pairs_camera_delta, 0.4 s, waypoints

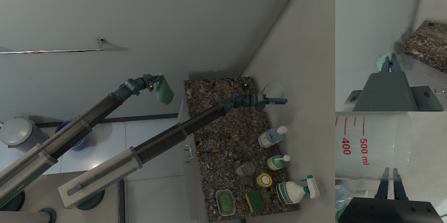R 593 -51 1082, 100 3 -8, -6 -40 -91, 11. L -51 -204 1273, 55 -32 77, 72 64 -25, 9. Camera 2075, 7 -44 -90

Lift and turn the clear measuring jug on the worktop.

R: position x=+0 y=+0 z=+0 rotation rx=+0.1 ry=+0.1 rz=+0.0 grip=-11 | L: position x=+0 y=+0 z=-1 rotation rx=+0.0 ry=-0.1 rz=-0.3 grip=-4
